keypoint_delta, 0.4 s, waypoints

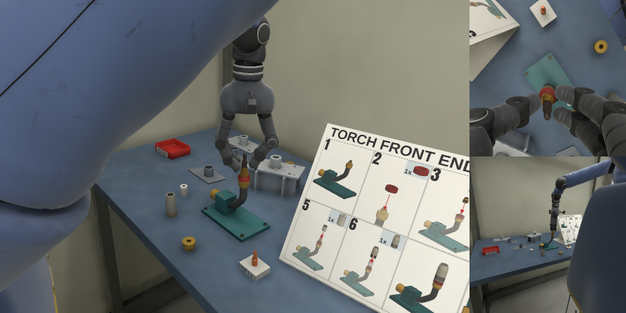R 29 318 694, 0 100 0, -100 0 -2, 15, tips 0 -20 177, 15 18 178, -15 18 178. Camera 495, 1 41 91, 100 -2 0

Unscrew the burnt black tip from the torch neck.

R495500501487500479513500524t500499500i500499500m500500500
